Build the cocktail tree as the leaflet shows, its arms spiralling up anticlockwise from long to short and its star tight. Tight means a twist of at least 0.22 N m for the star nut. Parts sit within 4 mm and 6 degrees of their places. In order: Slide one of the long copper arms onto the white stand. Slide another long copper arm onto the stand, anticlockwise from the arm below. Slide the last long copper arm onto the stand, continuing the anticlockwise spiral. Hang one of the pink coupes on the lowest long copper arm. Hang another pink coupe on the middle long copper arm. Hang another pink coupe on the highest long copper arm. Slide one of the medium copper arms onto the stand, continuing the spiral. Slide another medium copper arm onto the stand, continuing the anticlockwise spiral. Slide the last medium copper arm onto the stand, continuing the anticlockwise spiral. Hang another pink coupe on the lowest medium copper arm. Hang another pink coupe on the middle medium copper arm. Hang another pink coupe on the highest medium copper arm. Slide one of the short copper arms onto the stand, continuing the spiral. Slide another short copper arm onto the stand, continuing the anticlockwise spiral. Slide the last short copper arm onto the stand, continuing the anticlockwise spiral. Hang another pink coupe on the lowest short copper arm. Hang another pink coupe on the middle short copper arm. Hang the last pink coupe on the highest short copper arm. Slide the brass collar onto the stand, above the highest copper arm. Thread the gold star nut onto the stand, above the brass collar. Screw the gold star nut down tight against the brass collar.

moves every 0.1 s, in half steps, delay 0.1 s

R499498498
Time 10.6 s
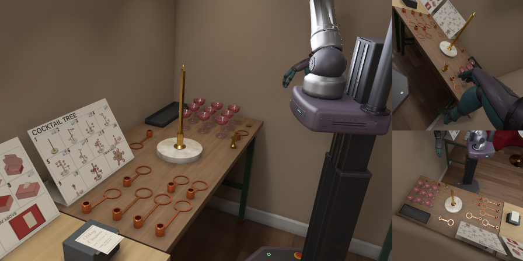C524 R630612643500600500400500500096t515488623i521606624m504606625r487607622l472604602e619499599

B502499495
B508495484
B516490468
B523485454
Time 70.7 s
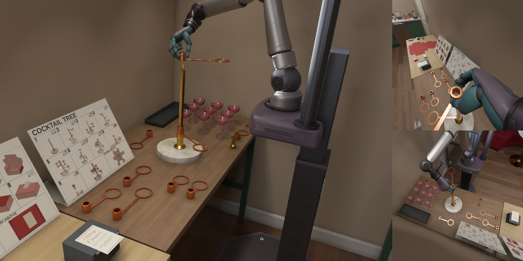C524 R492577613521581446404505471023t515526624i524563625m507564625r490543556l478541551e571508598

hold
hold
hold
R502498500
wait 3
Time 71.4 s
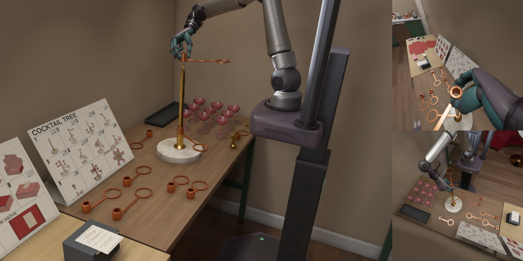C524 R493578615521581446405505471023t515526624i524563625m507564625r490543556l478541551e570508599

R502498499
R503498497
Rt506531488
hold
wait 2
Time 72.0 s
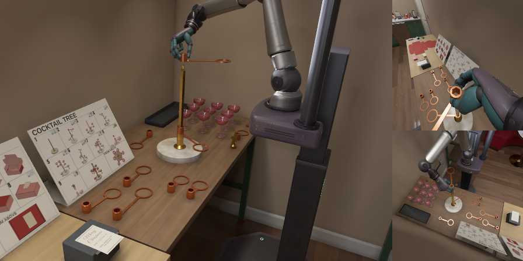C524 R493578615521581446405505471023t516526624i524563625m507564625r490543556l478541551e570508599

R502500500
R502502499504500501500
R502506499508498502500
R503508497509498504500
R502514499509496504500
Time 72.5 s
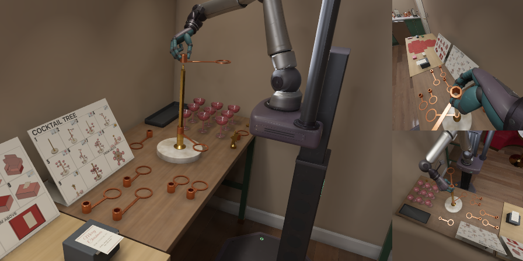C524 R493579615521583448405505470023t516526624i524563625m507564625r490543556l478541551e571508599

R504522499509496504500
R502526499t503530488e493500496
R502528499e490502498
R502522499
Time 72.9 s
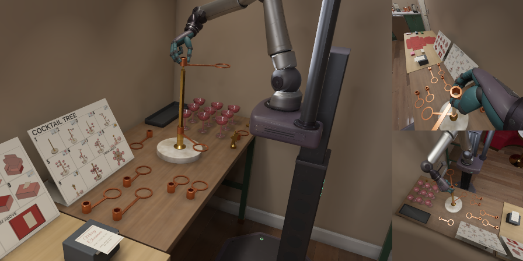C524 R493583615520586452405504469023t516526624i524563625m507564625r490543556l478541551e571508598

R502516500
R502506500
hold
hold
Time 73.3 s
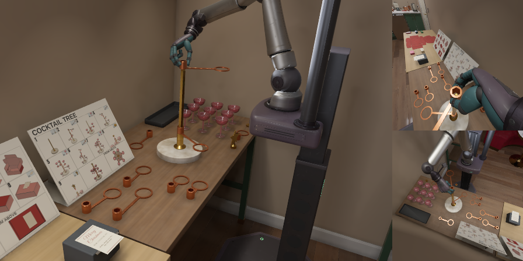C524 R493586615519586452405504469023t515526624i524563625m507564625r490543556l478541551e570508598

R503498503
R503500505
R503502505
R503506503
R504508501
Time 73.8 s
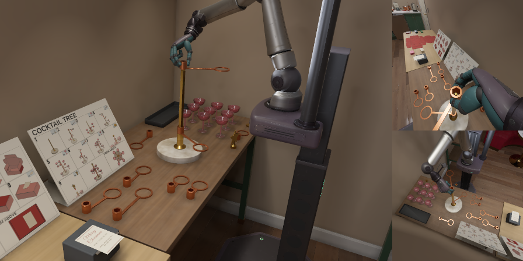C524 R493587615520586452405504469023t515526624i524563625m507564625r490543556l478541551e569508599

R504512501
R502514499
R502516499
R504516499
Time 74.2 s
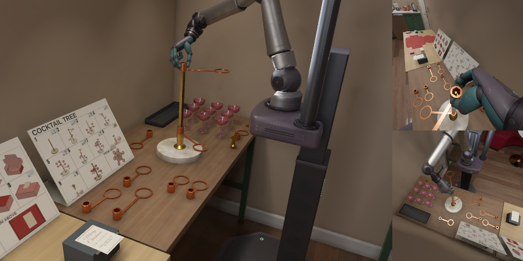C524 R493589615519586452405504469023t515526624i524564625m507565625r490543556l478541551e569509599

R504516499
R504518501
R504520501
R504522501
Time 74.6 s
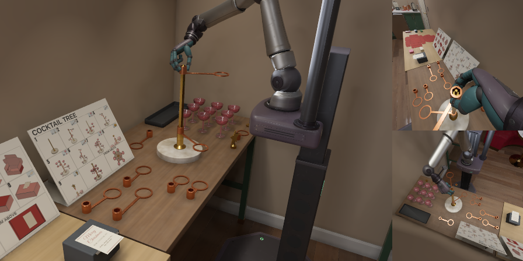C524 R493593615519586452405504469023t515526624i524564625m507565625r490543556l478541551e568509600

R504520501
R504520501
R504516501m499483493
R504510501
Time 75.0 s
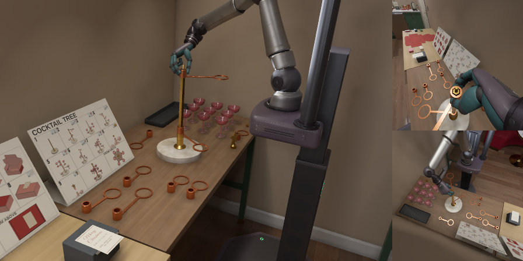C524 R493596615519586452405504469023t515526624i524564625m507565625r490543556l478541551e567510601

hold
R504500501
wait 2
R504504501
R506510501
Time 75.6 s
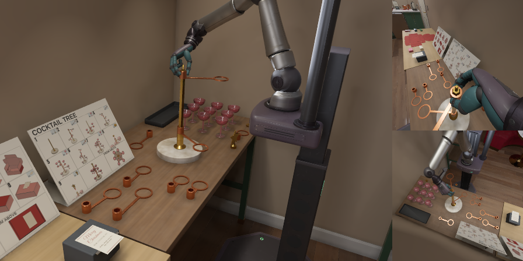C524 R493597615519586452405504469023t515526624i524564625m507565625r490543556l478541551e567510602

R506522501
R506532501
R504546501500502498500
R504556501
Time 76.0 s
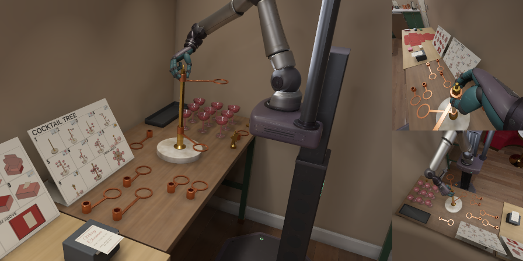C524 R493602615519586452405504469023t515527624i524564625m507565626r490543556l478541551e565512604

R504568501
R502574500
R504580501
R504582499
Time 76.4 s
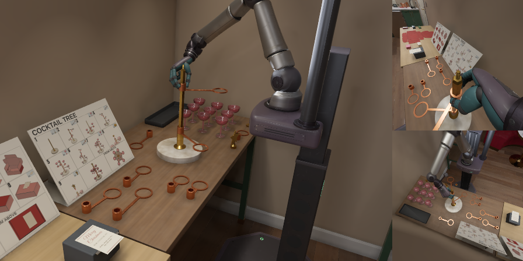C524 R493613615519586452405504470023t515526624i524564625m507565625r490543556l478541551e563514607

R506582501
R506580501500502500500
R506582501
R504582499
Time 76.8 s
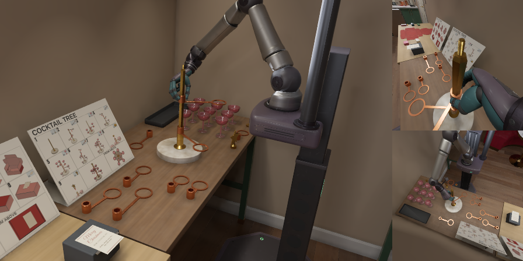C524 R493628615519586452405504470023t515527624i524564625m507565626r490543556l478541551e557521615

R504582501e467544533
R504580501e467546531
R503574503e470546529
R503568503e474544528
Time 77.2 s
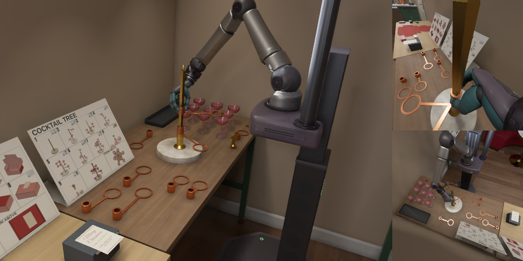C524 R493641615519585451405504470023t515527624i524564625m507565626r490543556l478541551e554527619

R503558503
R504548501
R504534501502502499500
R504524501
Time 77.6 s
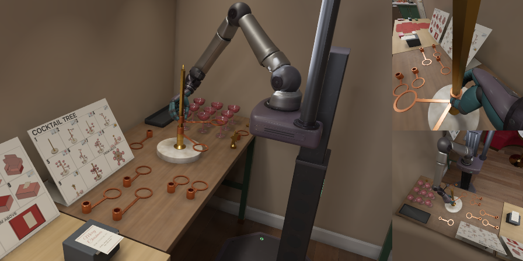C524 R493651615519586452405504471023t516527624i524564625m507565626r490543556l478541551e550535624

R504516501
R504514501
R504512501
R504510501
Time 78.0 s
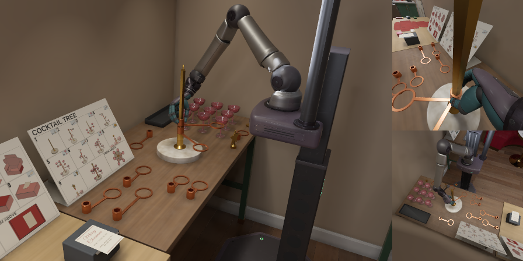C524 R493654615518586452404504471023t515527624i524564625m507565626r490543556l478541551e549536625

R504506501
Ri498487496m498482492
hold
hold
R504502501500500500500t502515496i499494498m500491496
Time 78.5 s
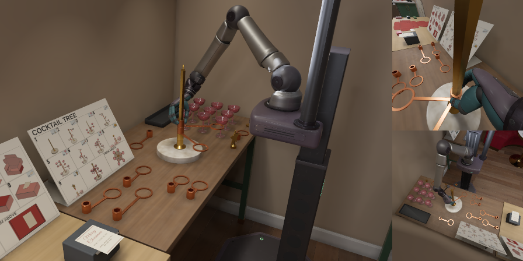C524 R493655615518586452404504471022t515527624i524563625m506565626r490543556l478541551e549537626

Rt501500500i499500500m501500500
Rt500498500i500502500m501502500
Rt500496500i500504500m500504500
Rt500491500i500510500m500510500r500499502l500499501
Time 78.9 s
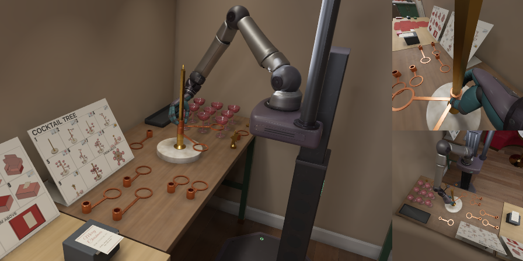C524 R493655615518586452404504471027t516525624i525566625m507567626r490543556l478541551e549537626

Rt500480500i499523499m500522499r500499504l501497503
Rt500483500i499522499l501498505
Rt500489500i499513499m500511499r500499506
Rt500497500i500502500m500502500r500499505
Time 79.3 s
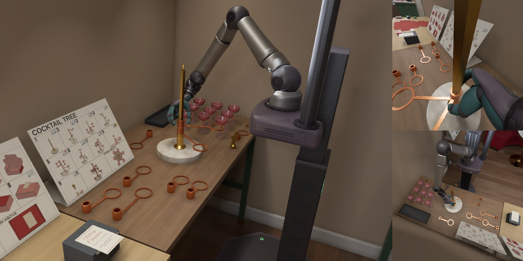C524 R493655616518586452404504471062t515509624i524586625m507586625r490542560l479539554e549537626

Rr500499504l500501503
Rr500500502
Rr500500502l500500502
Rl500500502
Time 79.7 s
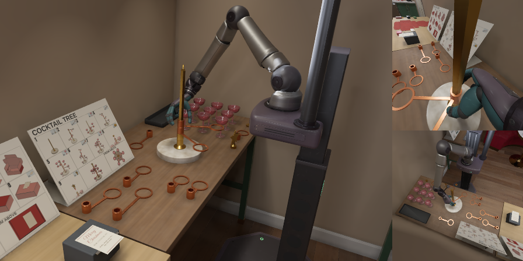C524 R493655616518586452404504471067t515506624i524588625m507588625r490541565l479540558e549537626

hold
Rl500500501
hold
R502498500
R500496506
R500492516498500501500
R496484532498502501500
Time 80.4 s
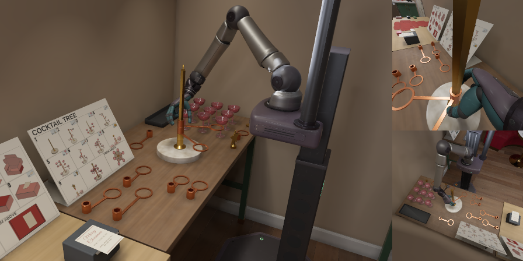C524 R493655616518586452404504471067t515506624i524588625m507588625r490541566l478540559e549537626

R494476546495502503500
R497466561495504503500
R508458566493502504500
R540454543
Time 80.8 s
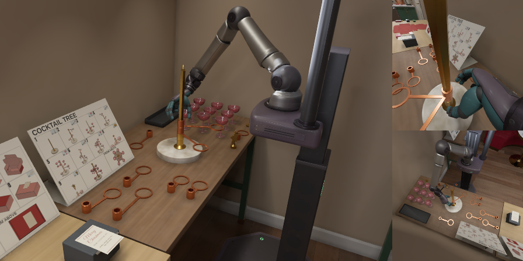C524 R492650626516584449404502473067t515506624i524588625m507588625r490541566l478540559e551538628

R574454511495500503500
R598456480496498501500e550446482
R607458461496498499500
R608460451496496499500
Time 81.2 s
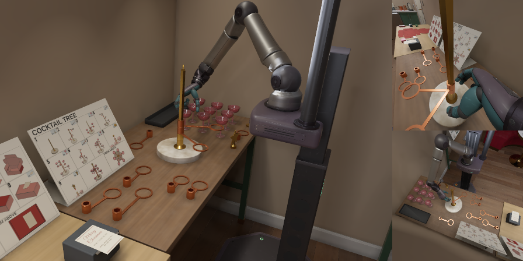C524 R504643626515583447404500472067t515506624i524588625m507588625r490541566l478540559e557532628

R602462442496496499500
R583468424496494499500
R557472407497492497500
R522482390499492498500
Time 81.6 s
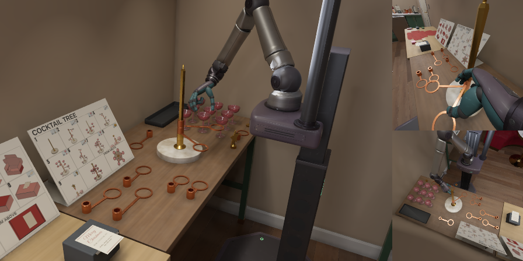C524 R520637616517582446405500470067t515506624i524588625m507588625r490541566l478540559e566522622

R493492383499492498500
R473500381500490500500
R462504383500490500500
R457508386500490500500e463498474
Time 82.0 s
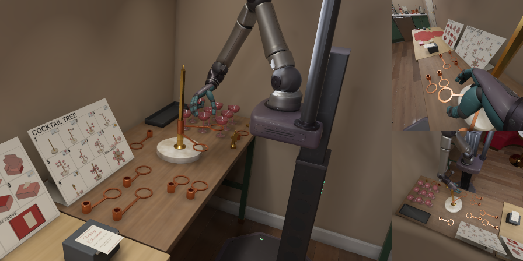C524 R519636596520582447406500465067t515506624i524588625m507588625r490541566l478540559e567517615

R453510387500492500500e458504477
R450512388500492500500e454510480
R445514391500492502500e451516481
R441514392500492502500
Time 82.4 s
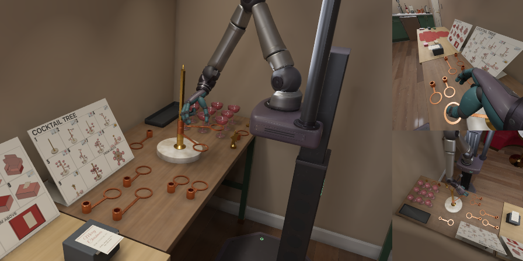C524 R510638577524582448408501460067t515506624i524588625m507588625r490541566l478540559e560518611

R438516395500492502500
R436518397500492500500
R435522401500492500500
R434522403500492502500
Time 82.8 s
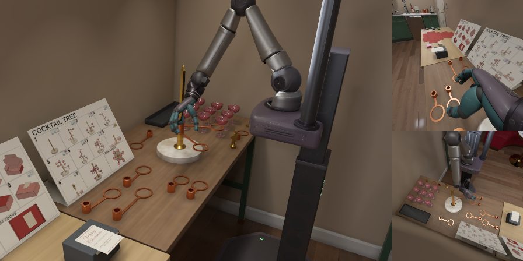C524 R500641559526582449411501455067t515506624i524588625m507588625r490541566l478540559e550522608

R432524404500492502500
R431526406500492502500
R432528404500492502500e429546455
R434528404500494502500
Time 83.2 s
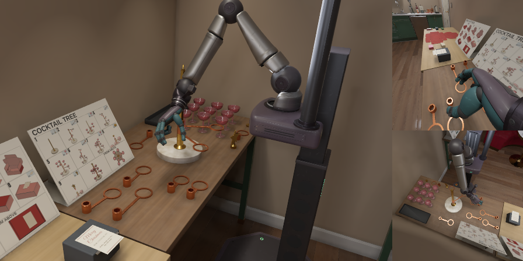C524 R486646541529582450413500450067t515506624i524588625m507588625r490541566l478540559e536531602

R434526404500494500500
R434526404500492500500
R429526405501492502500
R429526407501492502500
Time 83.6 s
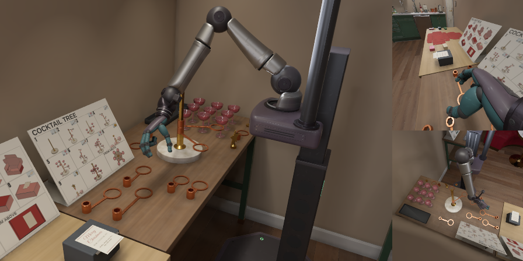C524 R476651527532582451416501446067t515506624i524588625m507588625r490541566l478540559e527537594

R428526409500492502500
R433526408500492502500
R433526406500492502500e458560413
R433524406500492500500e464564406
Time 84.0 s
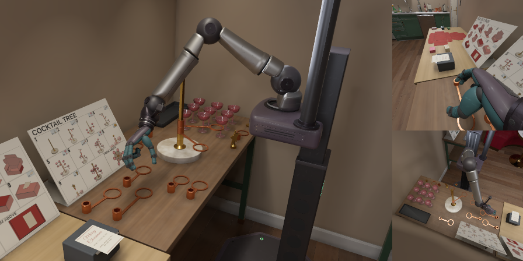C524 R462656509534582453419500441067t515506624i524588625m507588625r490541566l478540559e517549578

R431528408500492500500e469574405
R432540410500494502500
R438552418500494502500
R452564436500496502500
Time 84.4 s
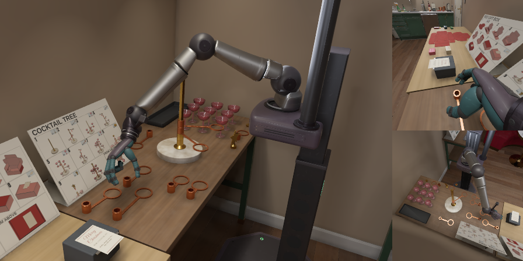C524 R450663493536582455422501438067t515506624i524588625m507588625r490541566l478540559e511563563

R466572456
R483570477500498502500
R492564490
R500548498
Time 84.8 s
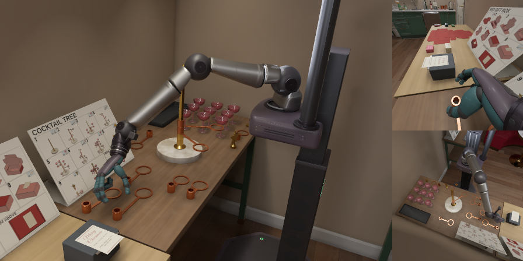C524 R445675488537582456423500436067t515506624i524588625m507588625r490541566l478540559e509578557

R504532501
R504516501
hold
hold
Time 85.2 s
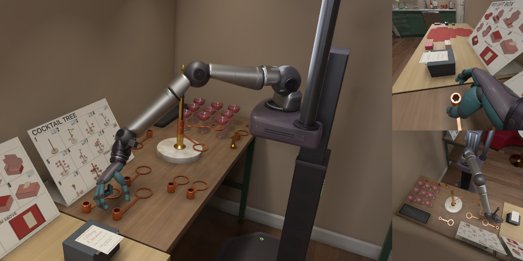C524 R445679488537582456423500436067t515506624i524588625m507588625r490541566l478540559e509582557

hold
hold
hold
R503498503
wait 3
R501500502
R501506502
